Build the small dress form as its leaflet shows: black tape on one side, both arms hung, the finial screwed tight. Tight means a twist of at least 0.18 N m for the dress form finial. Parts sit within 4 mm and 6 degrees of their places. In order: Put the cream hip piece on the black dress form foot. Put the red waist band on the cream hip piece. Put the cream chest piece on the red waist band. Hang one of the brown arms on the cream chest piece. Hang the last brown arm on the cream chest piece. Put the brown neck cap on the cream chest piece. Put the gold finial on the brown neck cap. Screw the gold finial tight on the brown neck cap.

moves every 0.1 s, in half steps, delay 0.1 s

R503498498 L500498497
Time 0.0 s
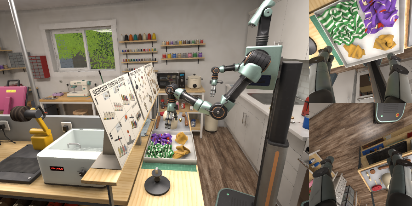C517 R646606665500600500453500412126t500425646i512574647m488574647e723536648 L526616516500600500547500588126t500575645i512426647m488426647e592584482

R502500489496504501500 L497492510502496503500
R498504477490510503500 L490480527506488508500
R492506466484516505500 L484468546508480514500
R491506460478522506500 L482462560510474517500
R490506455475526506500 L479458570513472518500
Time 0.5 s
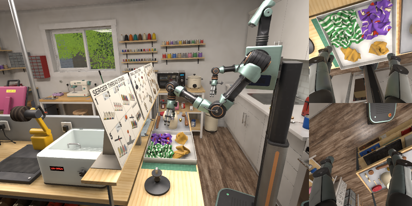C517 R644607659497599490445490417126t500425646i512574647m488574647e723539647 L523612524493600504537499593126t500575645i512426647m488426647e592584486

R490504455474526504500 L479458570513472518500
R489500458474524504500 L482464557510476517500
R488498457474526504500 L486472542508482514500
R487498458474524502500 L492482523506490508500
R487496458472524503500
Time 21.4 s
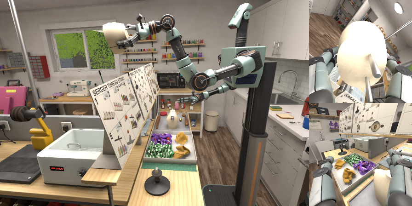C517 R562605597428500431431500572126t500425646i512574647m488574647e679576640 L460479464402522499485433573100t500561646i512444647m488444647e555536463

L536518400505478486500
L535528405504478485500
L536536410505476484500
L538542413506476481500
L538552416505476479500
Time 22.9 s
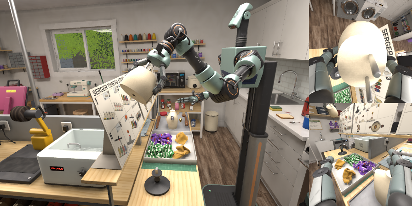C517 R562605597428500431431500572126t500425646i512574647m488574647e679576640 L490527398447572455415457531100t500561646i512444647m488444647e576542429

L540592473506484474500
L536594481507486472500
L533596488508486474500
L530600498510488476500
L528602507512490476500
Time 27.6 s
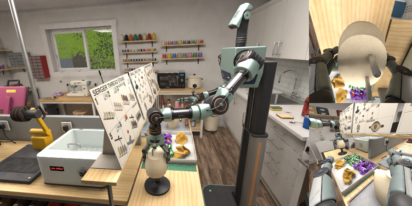C517 R562605597428500431431500572126t500425646i512574647m488574647e679576640 L498628431500600499401500511100t500561646i512444647m488444647e575565450

L503506500
L503508500
L501508502
L501508502
L503506500
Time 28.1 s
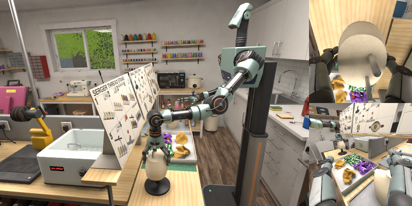C517 R562605597428500431431500572126t500425646i512574647m488574647e679576640 L498632431500600499401501511100t500561646i512444647m488444647e575565451

L503506500
L503508500
L503508500
L503506500
L503506500
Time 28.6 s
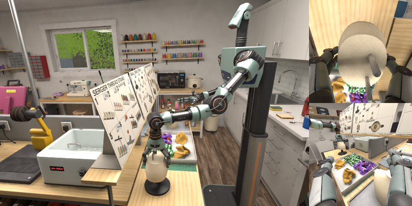C517 R562605597428500431431500572126t500425646i512574647m488574647e679576640 L498635431500600499401501511100t500561646i512444647m488444647e574565452

L503504500
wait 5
L502498499
hold
hold
hold
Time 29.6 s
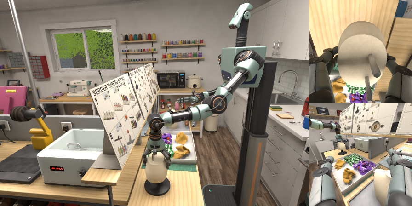C517 R563605597428500431431500572126t500425646i512574647m488574647e679576640 L498635431500600499401500511100t500561646i512444647m488444647e574565452

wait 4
Lt500471501i500522500m500523500
L503500500t500492502i500506501m500507501
L502502499t500501500i500499500m500499500
Lt500502500i500498500m500498500
Lt500503500i500497500m500497500
Lt500504499i500496500m500496500
Lt500509499i500488500m500488500
Lt500506500i500490500m500490500
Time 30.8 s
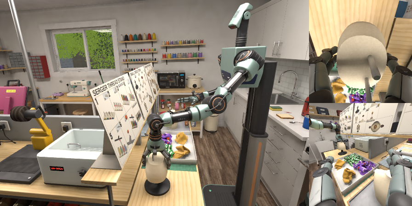C517 R562605597428500431431500572126t500425646i512574647m488574647e679576640 L498636431500600499401500511110t500566646i512439647m488439647e574565452

Lm500494500
L504496502
Lt500499500
hold
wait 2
L503492500
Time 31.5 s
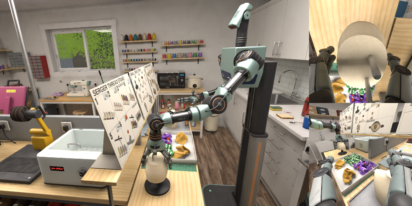C517 R562605597428500431431500572126t500425646i512574647m488574647e679576640 L498636431500600499401500511123t500571646i512430647m488430647e574565452

L503468500
L503446500
L503432500
L506428495
L513424473497498500500
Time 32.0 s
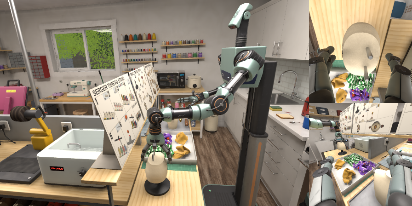C517 R562605597428500431431500572126t500425646i512574647m488574647e679576640 L498626431500600499401500511123t500571646i512430647m488430647e576565450

L519422451494496499500
L520418436493494500500
L516416434492492503500
L511408437492492506500
L506402444491494509500
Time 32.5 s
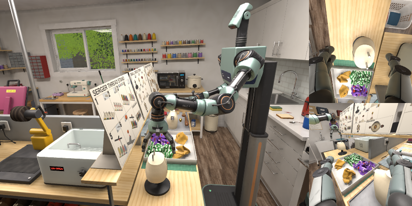C517 R563605597428500431431500572126t500425646i512574647m488574647e679576640 L502605418499600493400500507123t500571646i512430647m488430647e579560440

L500402456493494510500
L493396463493494515500
L489394471493498518500
L484394477495500521500
L477394489496502522500
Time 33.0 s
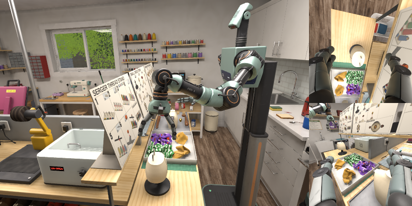C517 R562605597428500431431500572126t500425646i512574647m488574647e679576640 L500577405487598486401488502123t500571646i512430647m488430647e578551431

L472394498496504525500
L465396506497506530500
L462400515498508531500
L460404524498510531500
L456406532499512533500
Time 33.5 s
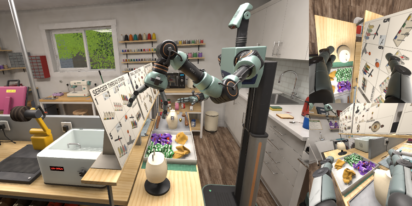C517 R562605597428500431431500572126t500425646i512574647m488574647e679576640 L490549405463592484407463507123t500571646i512430647m488430647e575542430

L454408536498512534500
L455410543498514534500
L455414550498514534500
L456416552498514534500
L460416554498516534500
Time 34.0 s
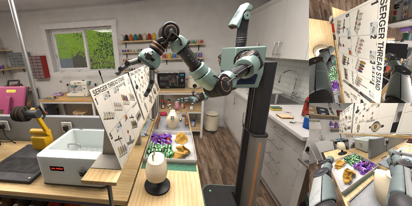C517 R562605597428500431431500572126t500425646i512574647m488574647e679576640 L477524416435575489424437518123t500571646i512430647m488430647e569536434

L462416557498516534500
L466420559499514533500
L472418563499514533500
L476416565498516534500
L478418565498516534500
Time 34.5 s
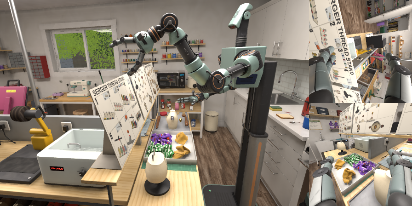C517 R562605597428500431431500572126t500425646i512574647m488574647e679576640 L465501432414552498450418529123t500571646i512430647m488430647e563534441

L484418566499514533500
L490420561500512530500
L498436548499510526500
L502452533499508518500
L503476515500504510500
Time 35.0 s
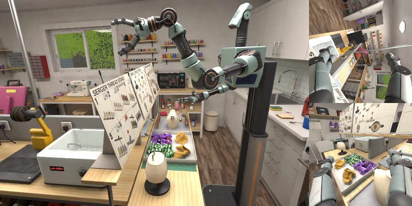C517 R562605597428500431431500572126t500425646i512574647m488574647e679576640 L460480448404526509479409535123t500571646i512430647m488430647e559532448

hold
hold
hold
hold
hold
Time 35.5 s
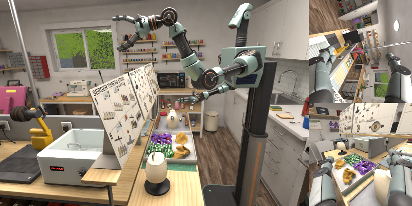C517 R562605597428500431431500572126t500425646i512574647m488574647e679576640 L460477450403522511483408535123t500571646i512430647m488430647e559532449

B500498499
B501492497
B502485494
B503477491
B504470488
B505462485
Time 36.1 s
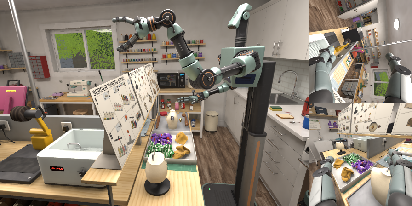C517 R563605603427500432432500573126t500425646i512574647m488574647e681576645 L459478458403522512484408535123t500571646i512430647m488430647e557532456

B505456483
B506451481
B506445478
B507442476
B507436474
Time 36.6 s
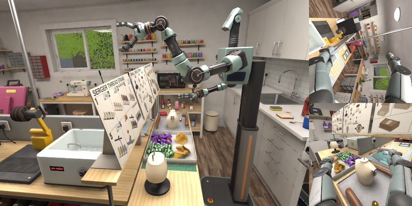C517 R568605635422500437437500578126t500425646i512574647m488574647e688576668 L454477498404522519486408536123t500571646i512430647m488430647e552532488

B507434474
B507431473
B508429472
B508430471
B508432472
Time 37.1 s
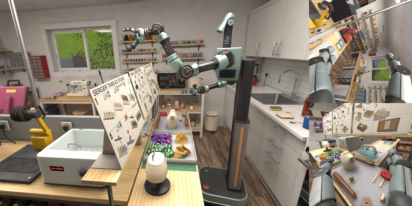C517 R580605681416500445445500584126t500425646i512574647m488574647e702576701 L452477556407522529490408537123t500571646i512430647m488430647e548532536

B508431472
B507433474
B507437475
B507440476
B506443477
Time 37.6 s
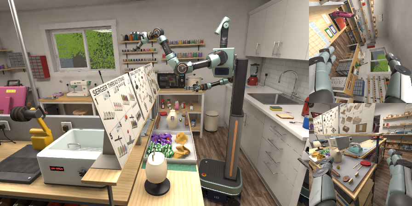C517 R596605726411500454454500589126t500425646i512574647m488574647e720576732 L456477615410522538494408539123t500571646i512430647m488430647e550532584

B506448479
B505456482
B505462485
B504468487
L499500488 B503476490
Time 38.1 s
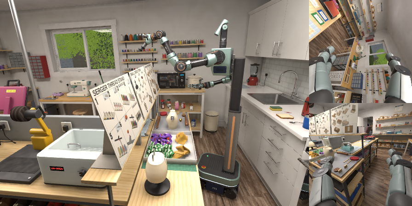C517 R611606757408500461461500592126t500425646i512574647m488574647e735576754 L463477657413522545497408539123t500571646i512430647m488430647e554532619

B502483493
B501491496
hold
hold
hold
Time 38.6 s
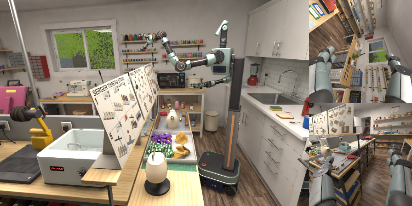C517 R616605766407500463463500593126t500425646i512574647m488574647e739576760 L465477670414522547498408539123t500571646i512430647m488430647e555532630

hold
hold
hold
hold
hold
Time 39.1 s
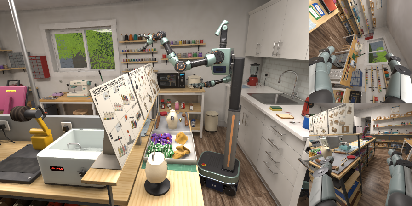C517 R615605765407500463463500593126t500425646i512574647m488574647e739576760 L465477669414522547498408539123t500571646i512430647m488430647e555532629

hold
L516498518494508502500
L533496545488516504500
L549492568483524507500
L561492577480528510500
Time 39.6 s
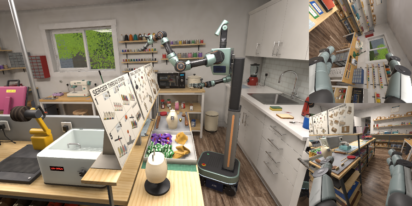C517 R615605765407500463463500593126t500425646i512574647m488574647e739576760 L468477673417523551501410543123t500571646i512430647m488430647e555532632

L568494579478530511500
L567500575480530510500
L569508571480530510500
L567516565480530510500
L565524562478530511500
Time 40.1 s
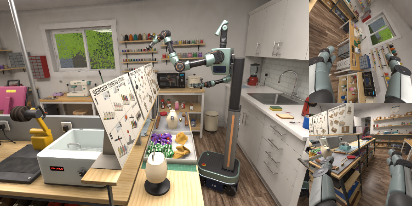C517 R615605766407500463463500593126t500425646i512574647m488574647e739576760 L486477695431527567523421556123t500571646i512430647m488430647e556534642

L565534562478530511500
L564544560477530509500
L562554558477530509500
L558564552479528508500
L555574549479528505500
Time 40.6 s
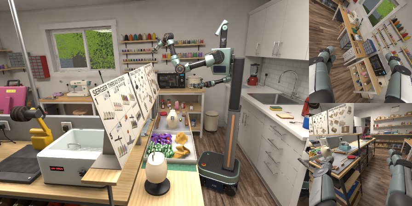C517 R615605766407500463463500593126t500425646i512574647m488574647e739576760 L503489713448537577547437562123t500571646i512430647m488430647e560540652

L551582542479528505500
L546586536480526503500
L542590531481522501500
L542596527483522500500
L537598520483520497500
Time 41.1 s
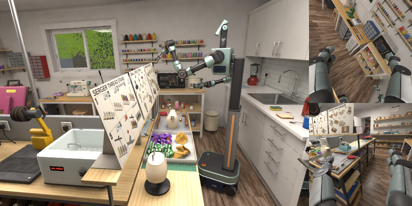C517 R615605766407500463463500593126t500425646i512574647m488574647e739576760 L516512725465550579564451559123t500571646i512430647m488430647e568553660

L533600515483516497500
L530600510485514496500
L529600506484514495500
L528602502484512495500
L528604497485510493500
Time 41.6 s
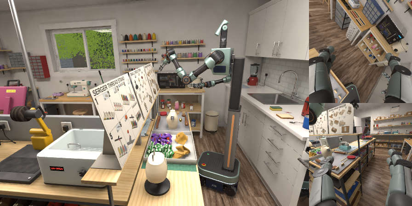C517 R616605766407500463463500593126t500425646i512574647m488574647e739576760 L526541729479563575572458555123t500571646i512430647m488430647e580567662

L525604494485508493500
L523602488484508492500
L523604484484506492500
L521604482482504493500
L520604476482504493500
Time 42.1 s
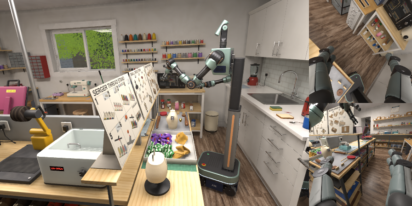C517 R616605766407500463463500593126t500425646i512574647m488574647e739576760 L532570728489574566574461555123t500571646i512430647m488430647e592579660

L519600471482502493500
L517602465481502494500
L512598462481500494500
L508598457479498495500
L505596452479498495500
